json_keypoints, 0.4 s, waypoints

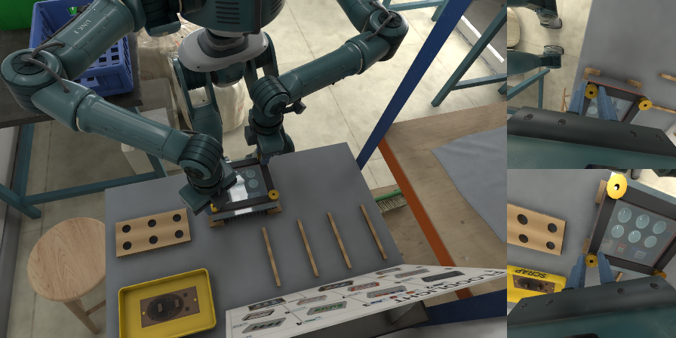R 472 -262 81, 0 1 -100, -30 95 1, 22. L 398 -98 81, 0 -1 -100, 99 -16 0, 22. Base. Camera 759 -321 738, -44 24 -86, 44 90 3
{"right": {"points": [471.8, -263.3, 201.1, 478.3, -282.0, 80.9, 465.8, -241.8, 81.3]}, "left": {"points": [398.6, -97.0, 200.7, 419.2, -101.4, 80.7, 377.7, -94.7, 80.7]}, "base": [0.0, 0.0, 0.000]}

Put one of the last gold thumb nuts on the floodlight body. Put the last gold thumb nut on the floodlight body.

{"right": {"points": [472.4, -263.7, 200.6, 469.5, -272.5, 80.6, 474.5, -252.9, 80.7]}, "left": {"points": [398.3, -97.0, 200.8, 406.2, -103.7, 80.8, 390.2, -91.5, 80.8]}, "base": [-0.2, -0.1, 0.000]}
